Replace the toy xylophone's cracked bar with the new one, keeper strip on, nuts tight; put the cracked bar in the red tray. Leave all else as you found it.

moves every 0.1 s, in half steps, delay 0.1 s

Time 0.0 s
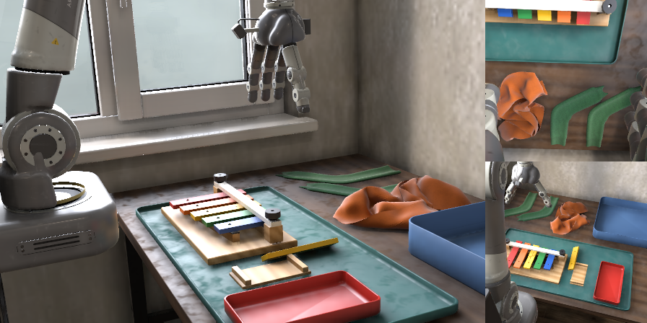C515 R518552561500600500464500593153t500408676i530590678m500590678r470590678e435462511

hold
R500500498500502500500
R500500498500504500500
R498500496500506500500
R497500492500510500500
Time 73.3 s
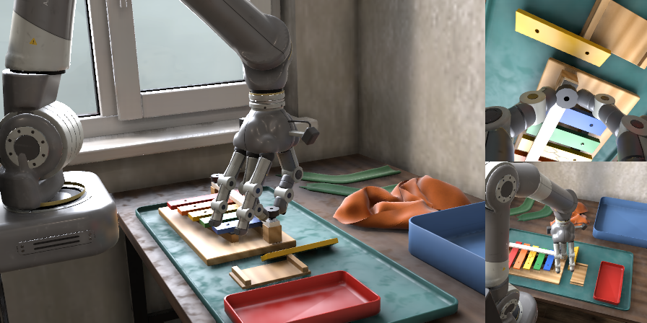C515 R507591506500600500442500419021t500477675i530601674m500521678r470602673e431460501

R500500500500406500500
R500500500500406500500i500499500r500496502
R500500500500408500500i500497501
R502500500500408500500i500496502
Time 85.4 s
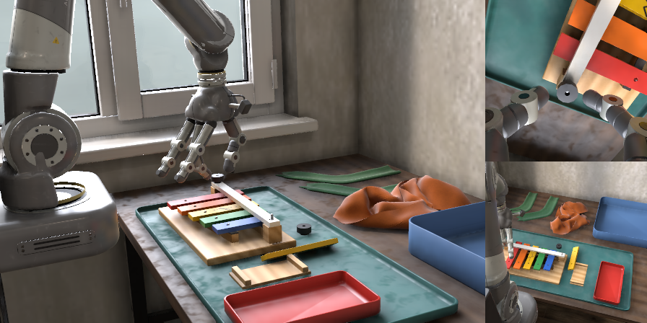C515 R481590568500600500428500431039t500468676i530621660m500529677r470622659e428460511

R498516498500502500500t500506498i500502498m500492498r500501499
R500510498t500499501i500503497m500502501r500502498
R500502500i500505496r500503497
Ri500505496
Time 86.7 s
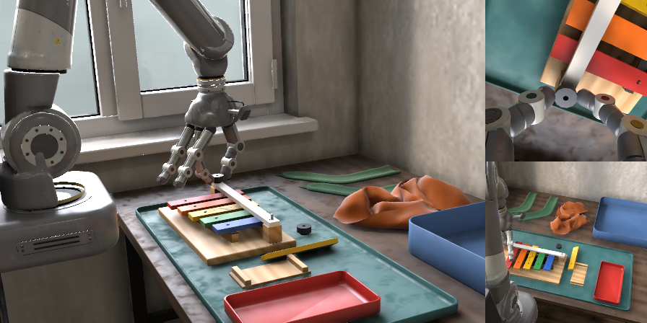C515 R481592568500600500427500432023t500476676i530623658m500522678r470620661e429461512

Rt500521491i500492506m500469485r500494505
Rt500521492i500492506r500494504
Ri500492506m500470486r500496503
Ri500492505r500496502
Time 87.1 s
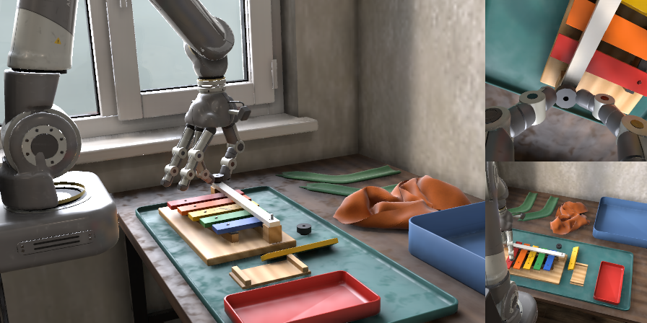C515 R481592568500600500427500432021t500477675i530613666m500521677r470611668e429461512

Ri500492505r500495503
Ri500492505
R500500500500490500500i500492505r500494504
R500500500500474500500i500492505r500494503
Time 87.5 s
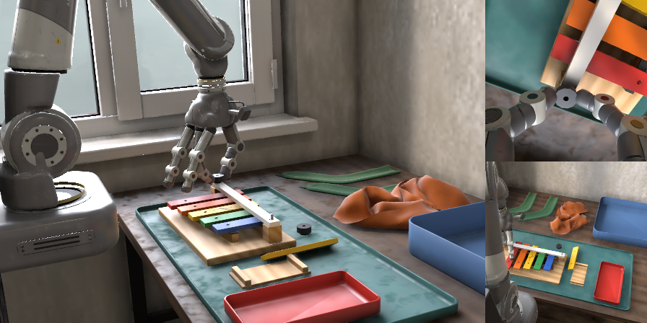C515 R481592568500600500429500429021t500477675i530604672m500521677r470606671e429461512

R500498500500464500500i500493504
R500498500500462500500
R500498500500460500500r500496502
R500500500500460500500
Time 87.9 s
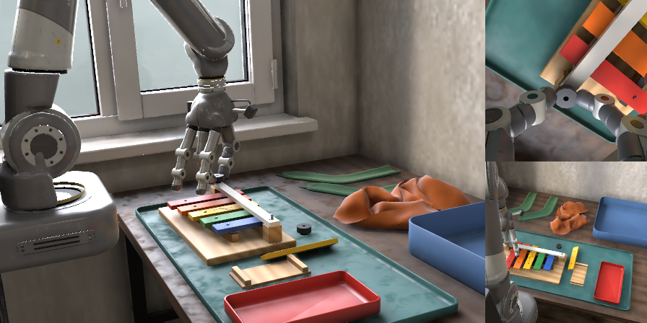C515 R481592568500600500452500412021t500477675i530597676m500521677r470600674e430461512

R500500500500470498500r500495502
hold
R500500500502498500500
hold
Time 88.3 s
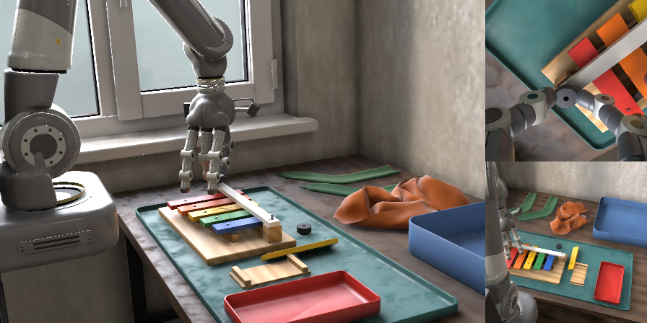C515 R481592568500600500465500407021t500477675i530597676m500521677r470595676e430461512

R500498500500500500500
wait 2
Rt500511496m500484494
Rt500501500m500499500
Rt500498500m500501500
Rt500497500m500502500
Rt500496500m500503500
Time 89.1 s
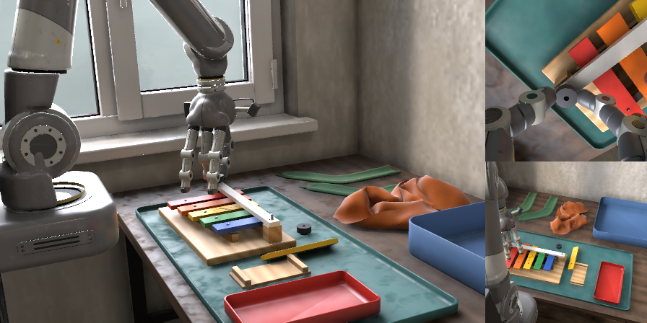C515 R481592568500600500465500407027t500474676i530597676m500524678r470595676e429461512

Rt500495500i500508496m500504500r500508496
Ri500516491m500504500r500519490
Ri500520487r500520488
Ri500516488r500516489
Rt500499500i500510492r500510491
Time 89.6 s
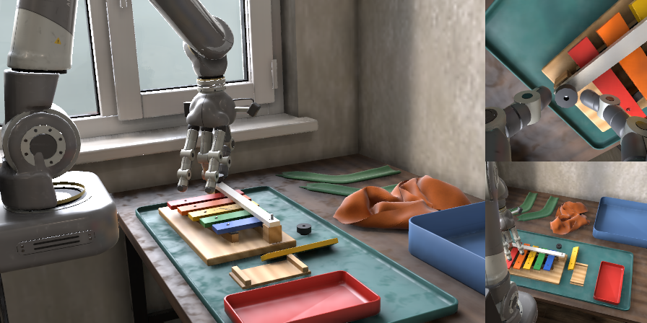C515 R481592568500600500465500407035t500470676i530614666m500528678r470614666e429461512

R500500498500504500500i500508493r500512490
R500498498500514500500i500508493
R500496500500516500500t500505500i500506494m500495500r500507493
Rr500503497
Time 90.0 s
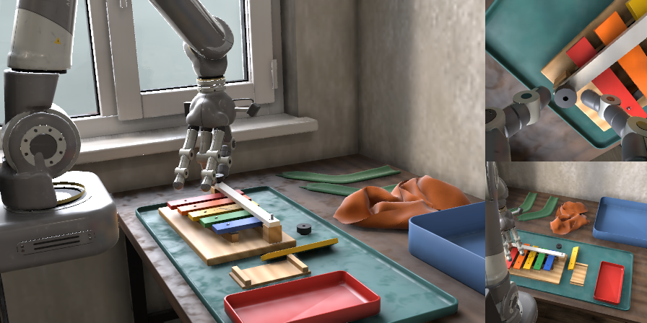C515 R481592568500600500460500408036t500470676i530619662m500528678r470622660e429461512

R500498500500502500500t500505500m500495500
R500500500t500505500m500495500
Rt500505500m500495500
Rt500501500m500499500
Rt500507497i500504497m500489496r500497503
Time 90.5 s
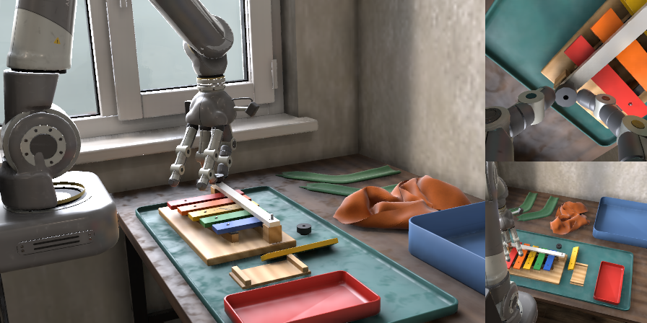C515 R481591568500600500457500410024t500475676i530619662m500523679r470625656e429461512

Rt500514495i500500499m500478491r500493506
Rt500519492i500496503m500471487r500493506
Ri500492506r500492506
R500500500500492500500t500519493i500492506m500472488r500492506
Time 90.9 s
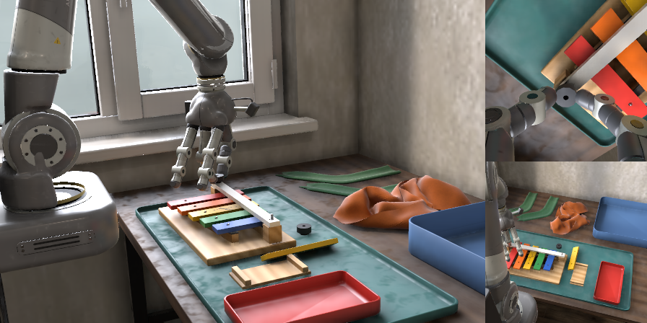C515 R481592568500600500457500410021t500477675i530617664m500521678r470618663e429461512

R498498500500478500500i500492505r500492506
R498498500500460500500i500492505r500492505
R498500498500444500500i500492505r500492505
R500500498500434500500i500492505r500492505e509500493
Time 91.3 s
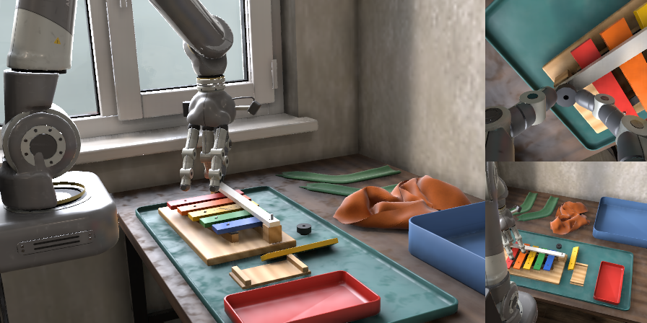C515 R481592568500600500484500401021t500477676i530607670m500521678r470608670e429461511

R500500500500430500500i500492505r500492505
R500500500500432500500i500493504r500492504
R500500500500432500500
R500500498500430500500
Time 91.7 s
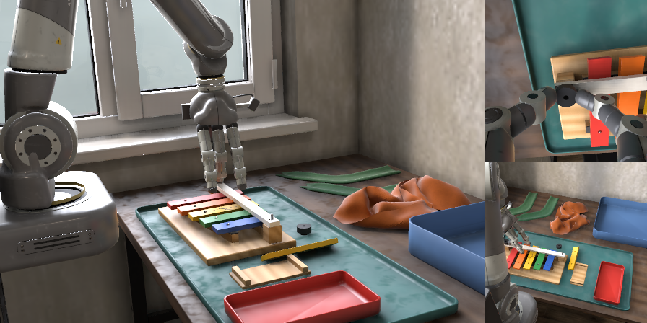C515 R481592568500600500536500407021t500477676i530598675m500521678r470598675e430461510

R500500498500430500500r500496502
R498500498500432500500
R498500498500432500500
R498500498500432500500
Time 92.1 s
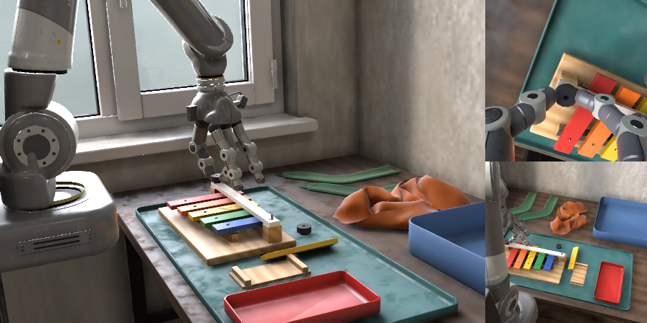C515 R481591568500600501579500438021t500477676i530598676m500521678r470595676e430460510

R498500498500430500500
R498500498498438500500
R498500498498454500500
R498500498500472502500
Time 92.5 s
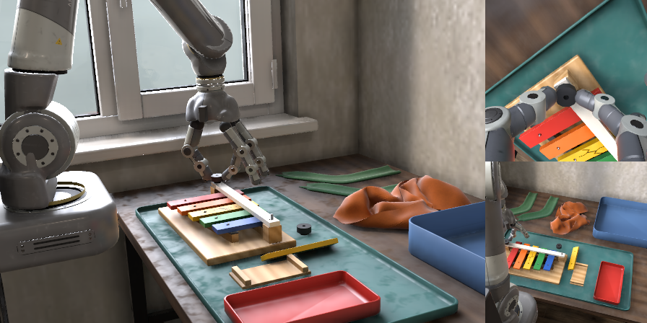C515 R481591568500600500597500476021t500477676i530598676m500521678r470594677e430461510

R500500498500488502500
hold
hold
R500500498500484500500
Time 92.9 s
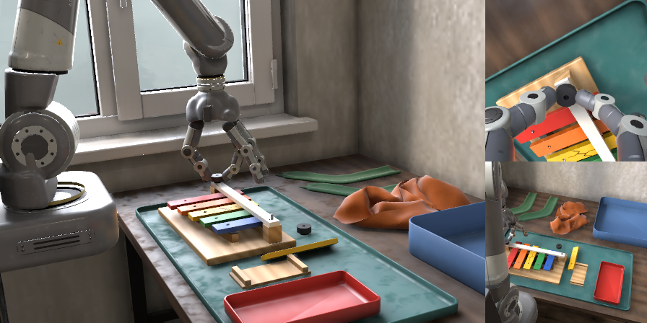C515 R481591568500600500599500485021t500477676i530598676m500521678r470594677e431461510

R500500498500462500500
R500500498500442500500
R500500498500426500500
R500500500500418500500
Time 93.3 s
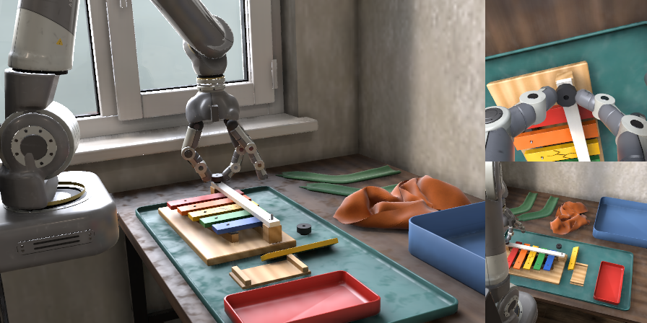C515 R481591568500600500596500527021t500477676i530598676m500521678r470594677e431461509

R500500500500416500500
R500498498500416500500
R500498500500416500500
R500500500500418500500
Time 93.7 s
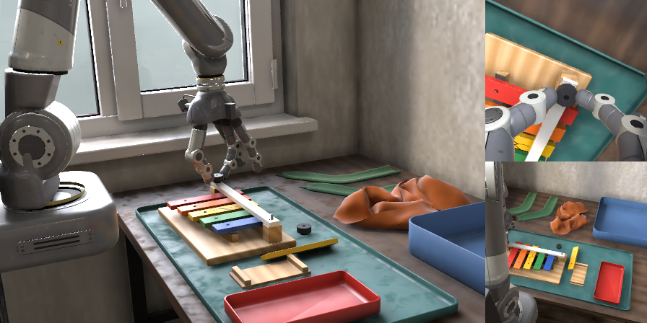C515 R481591568500600500560500580021t500477676i530598676m500521678r470594677e432461509

R500500500500418500500
R500500498500416500500e509502491
R500500498500416500500
R502500498500416500500
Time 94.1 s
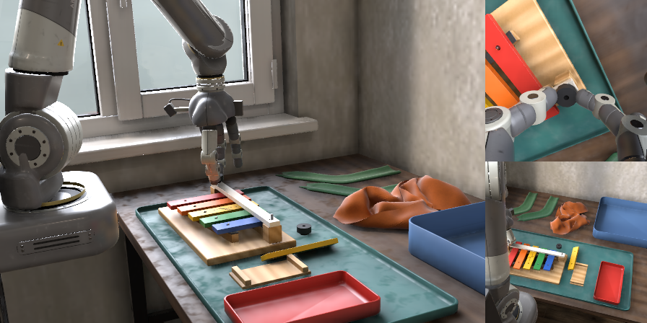C515 R481591568500600500508500600021t500477675i530598676m500521678r470594677e433461508

R502500500500416500500
R502500500500418500500
R502500500500418500500
R500500500500416500500
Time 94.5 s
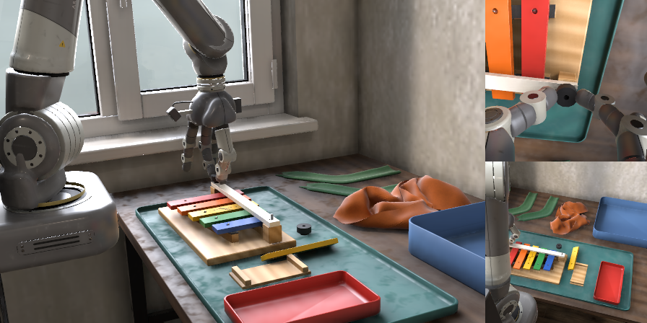C515 R481591568500600500440500580021t500477675i530598676m500521678r470594677e434461506

R500498500500416500500
R500500500500418500500
R500500500500418500500e515504487
R500500500500416498500
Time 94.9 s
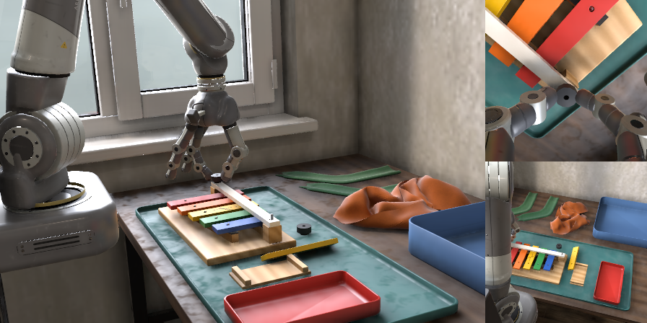C515 R481591568500600500407500536021t500477676i530598676m500521678r470594677e436461505

R500500500500418498500
R500500500500434500500
R500500500500454502500
R500500500500476500500
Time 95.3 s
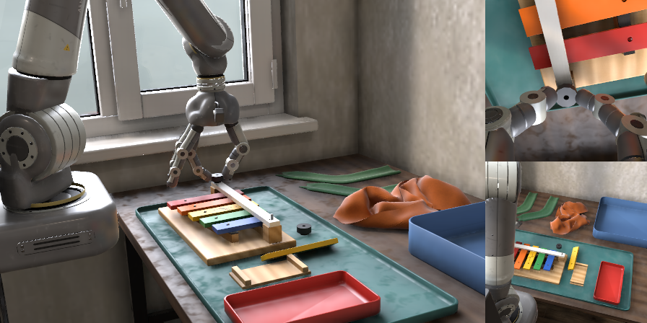C515 R481591568500600500402500478021t500477676i530598676m500521678r470594677e439462502

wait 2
Rt500514495m500478491
Rt500505499m500492498
Rt500499500m500501500
Rt500498500m500502500
Rt500497500m500503500
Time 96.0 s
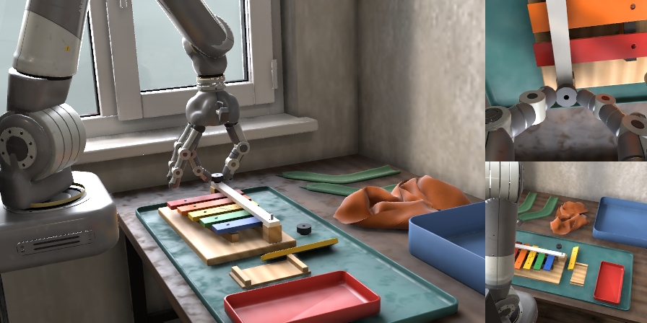C515 R481591568500600500403500475025t500475676i530598676m500524678r470594677e439462502

Rt500496500m500503500
Rt500491500i500513492m500508500r500515492
Ri500516490r500522487
Ri500516490r500522486
Rt500498500i500515489m500502500r500515489
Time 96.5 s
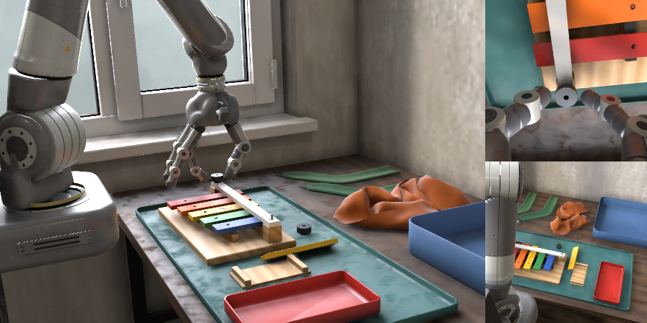C515 R481591568500600500403500475038t500468676i530607670m500530678r470606671e439462502

R500500500500504500500i500512491r500510492
R500500500500520500500i500509493r500507495
R500500500500544500500
R500500500500570500500
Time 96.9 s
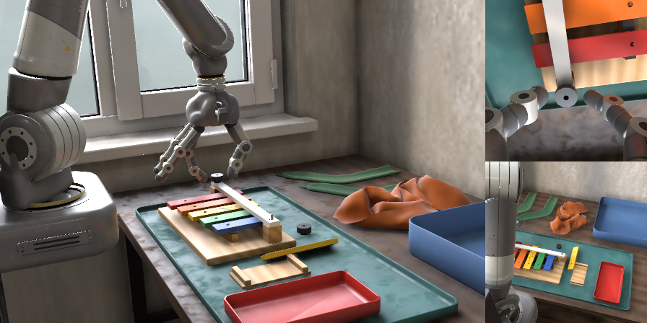C515 R481591568500600500401500487042t500466676i530624658m500532678r470624658e438462503

R502500500500590500500
R500500500500598500500r500501499
R500498500500600500500r500502498
R498498500500600500500
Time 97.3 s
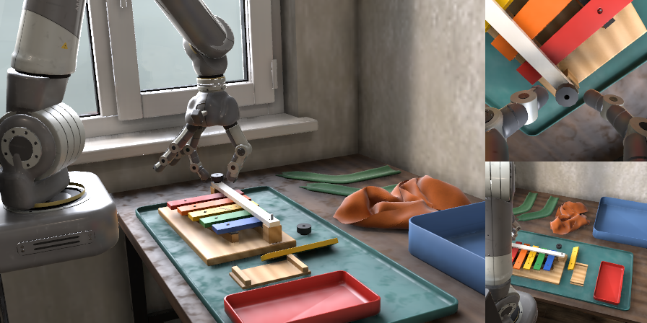C515 R481591568500600500415500553042t500466676i530624657m500532678r470623659e435461506

R500500500500598500500
R500502498500598500500
R500500498500600500500r500503497
R498498500500600500500
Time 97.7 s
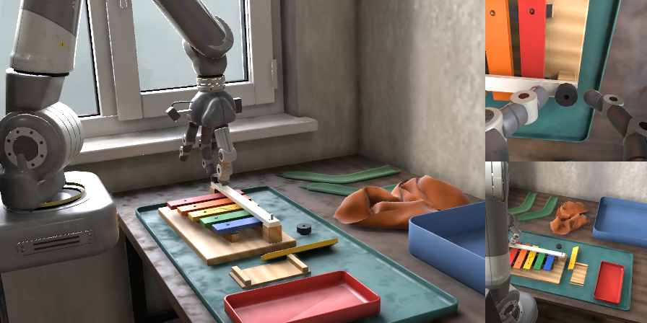C515 R482591568500600500475500597042t500466676i530624657m500532678r470623659e433461507

R500498500500598500500
R500500500500598500500
R500502500500600500500
R500502500500600500500
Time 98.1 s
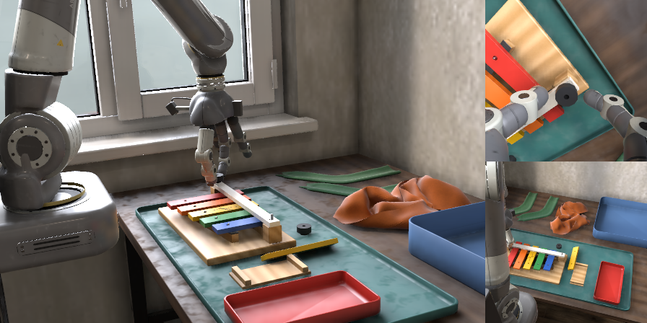C515 R481591568500600499550500587042t500466676i530624657m500532678r470622659e432461509

R500500500502598500500
R500500500502598500500
R500500500500598500500
R500500500500598500500
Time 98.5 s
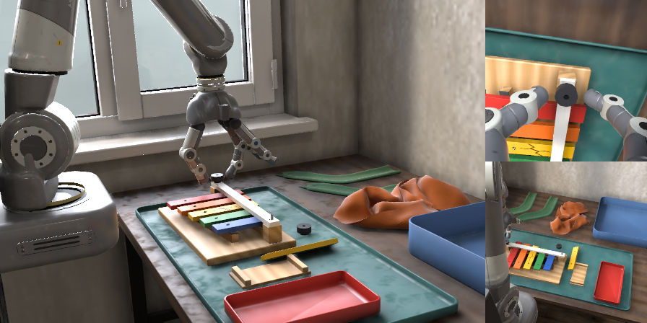C515 R481592567500600500596500528042t500466676i530624657m500532678r470622659e431461510

R500500500500596500500
R500500500500594500500
R500502500500594500500
R500500500500594500500
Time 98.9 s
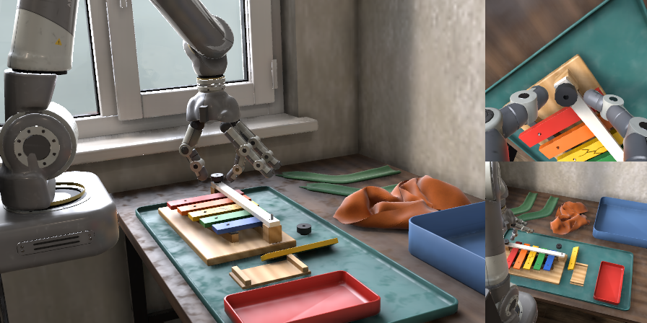C515 R481592568500600500590500456042t500466676i530624657m500532678r470622659e430461510

R500500500500594500500
R500500502500594500500
R500500500500594500500
R500500500500594500500
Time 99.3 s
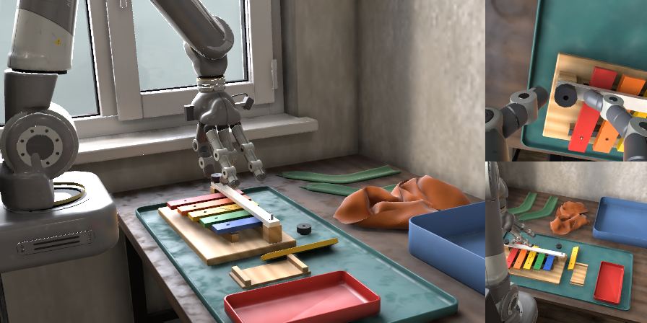C515 R481592568499600500538501407042t500466676i530624657m500532678r470622659e430461511

R500500500500594500500
R500500500500594500500
R500500500498594500500
R500500500498586500500
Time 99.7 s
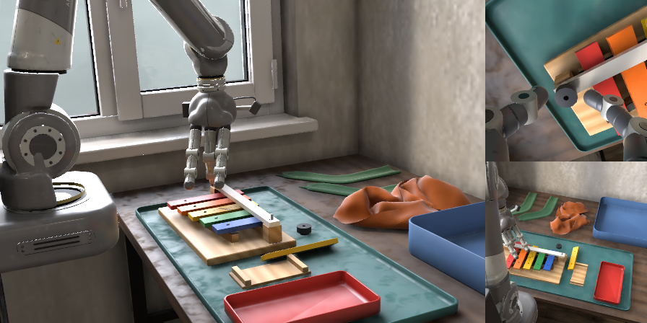C515 R481592568500600501475501403042t500466676i530624657m500532678r470622659e429461512

R500500500500568500500
R498500498500544498500
R500500498500520498500
R500500500500504500500
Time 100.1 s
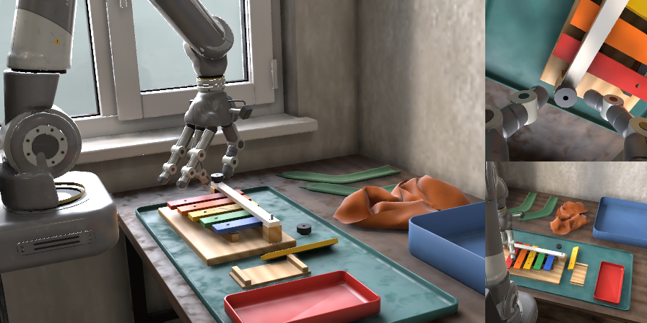C515 R481592568500600500429500430042t500466676i530624657m500532678r470622659e428461512

hold
hold
Rt500505500m500495500r500502498
hold
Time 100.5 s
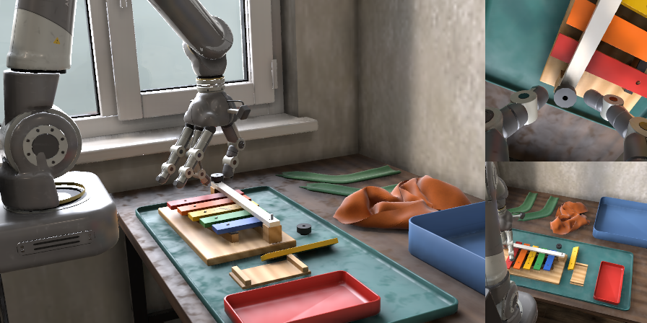C515 R481592568500600500428500430042t500466676i530624657m500532678r470622659e428461512

Rt500505500m500494500
Rt500505500m500494500
Rt500505500m500494500
Rt500505500m500494500
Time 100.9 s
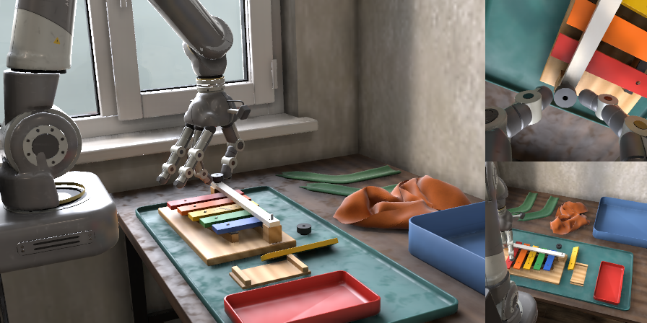C515 R481592568500600500428500430027t500473676i530624657m500523678r470621660e428461512

Rt500505500m500494500
Rt500503499m500496498
Rt500510496i500497502m500485494r500500499
Rt500517493i500494505m500475488r500497503
R500498500500492500500t500519492i500492506m500471487r500494505
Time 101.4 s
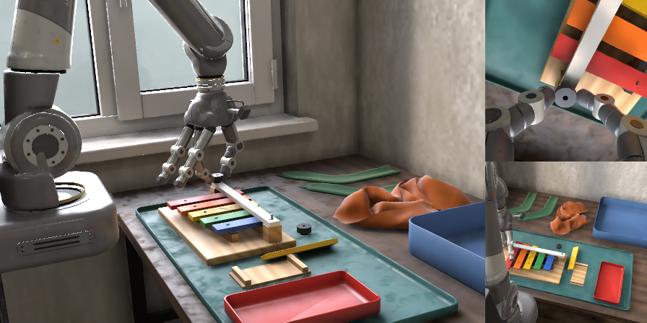C515 R481592568500600500428500430022t500475676i530622659m500521678r470619662e429461512

R500498500500472500500i500492506r500493505
R500498500500448500500i500492506r500493505e506500494
R500498500500426500500i500492505r500494504
R502498500500412500500i500492505r500493504
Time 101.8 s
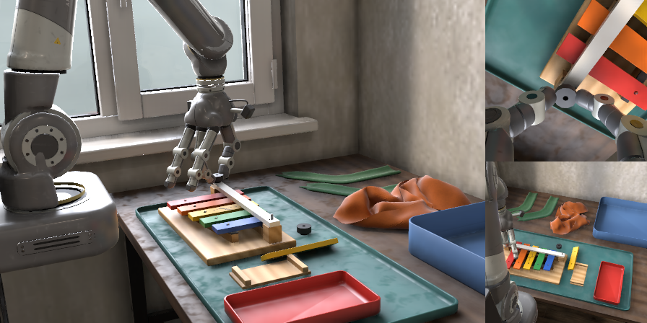C515 R481592568500600500451500413021t500476675i530613666m500520677r470611668e430461511

R500498502500406500500i500492505r500493504
R500498500500406500500t500518493i500492505r500493504
R500498500502406500500i500492505r500493504
R500496500502408500500i500492504r500494503
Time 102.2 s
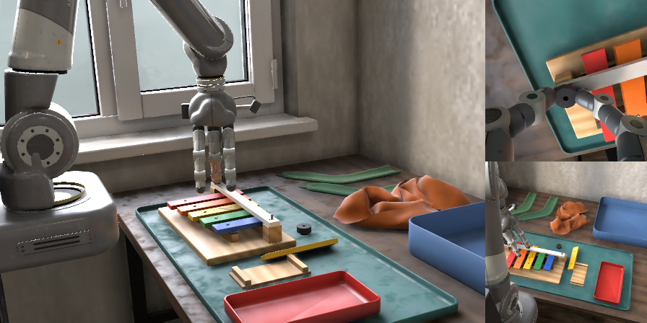C515 R481592568500600500521500402021t500476675i530603672m500520678r470604672e430461511

R500496500500408500500
R500498500500406500500i500496502r500496502
R500498500500406500500
R500496500500408500500i500498501r500496501
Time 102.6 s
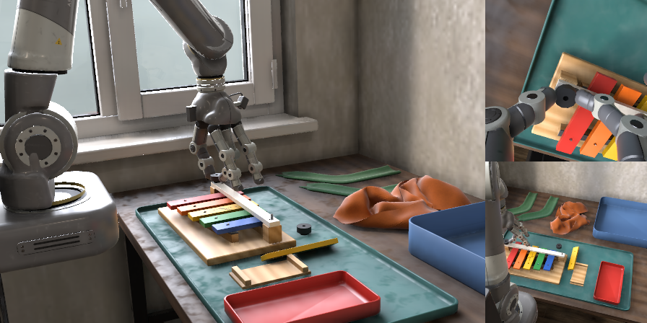C515 R481592568500600500574500433021t500476675i530597675m500520678r470598675e430461511

R500496500500408500500
R500498500500406500500
R500498500500406500500
R500498500500406502500
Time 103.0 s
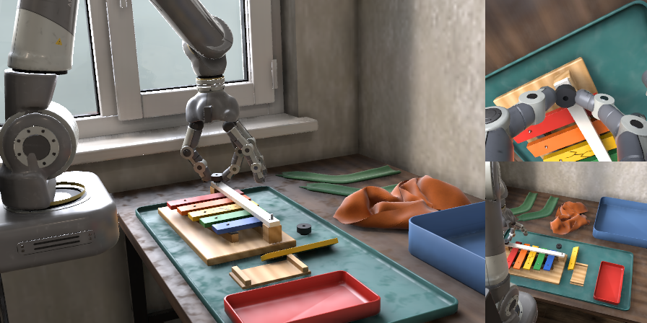C515 R481592568500600500600500508021t500476675i530595676m500520678r470594676e431461510

R500498500500408502500e511500491
R500498500500408500500
R502498498500406500500
R500498500500406500500
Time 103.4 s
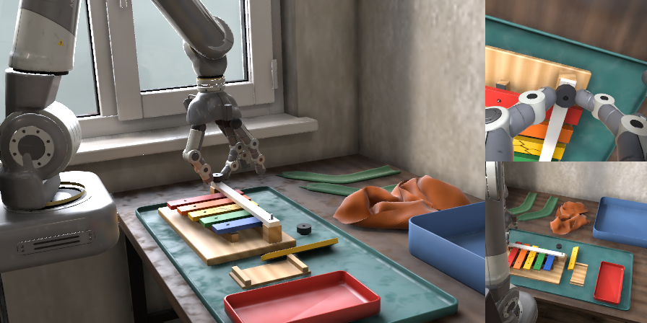C515 R481592568500600500576500565021t500476675i530595676m500520678r470594676e432461509

R500498498500408500500
R500496498500408500500
R502498500500406500500
R502498500498406500500
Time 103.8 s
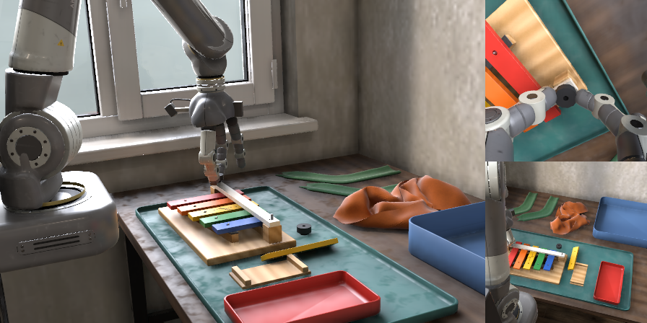C515 R481592568500600500515500599021t500476675i530595676m500520678r470594676e433461508

R500498500498406500500
R500498500500406500500
R500498498500408500500e509502489
R500498498500408500500
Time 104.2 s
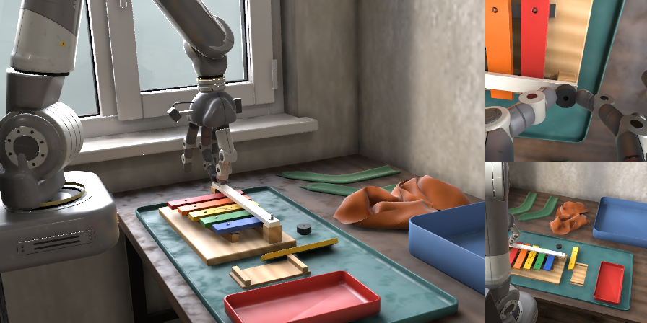C515 R482592568500600500438500579021t500476675i530595676m500520678r470594676e435461506

R500498498500406500500
R498498500500406500500
R500498500500406500500
R500498500500416500500
